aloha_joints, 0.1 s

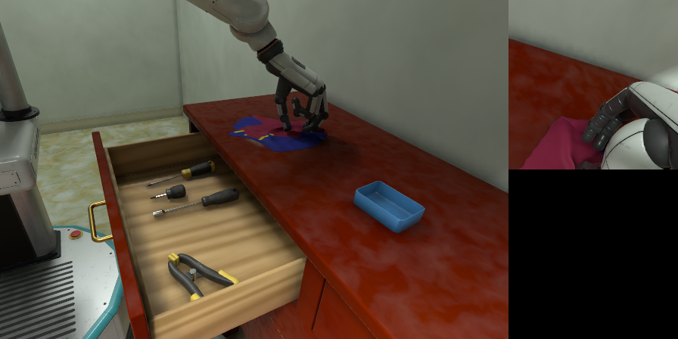R joints -80 47 68 -38 37 35, 234 794 782, 0 2 -100, 57 82 2, 27, tips 21 43 177, 33 92 178, 9 91 178, -14 57 94, -30 56 85. Torso joints 380. Camera 851 318 1111, -74 42 -52, 47 88 5
[-1.399, 0.824, 1.189, -0.655, 0.646, 0.609, 0.20, 0.021, 0.043, 0.177, 0.033, 0.092, 0.178, 0.009, 0.091, 0.178, -0.014, 0.057, 0.094, -0.030, 0.056, 0.085, 0.380]

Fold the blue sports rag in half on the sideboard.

[-1.425, 0.795, 1.254, -0.769, 0.645, 0.765, 0.23, 0.022, 0.038, 0.178, 0.033, 0.092, 0.178, 0.009, 0.091, 0.177, -0.014, 0.057, 0.094, -0.030, 0.056, 0.085, 0.380]
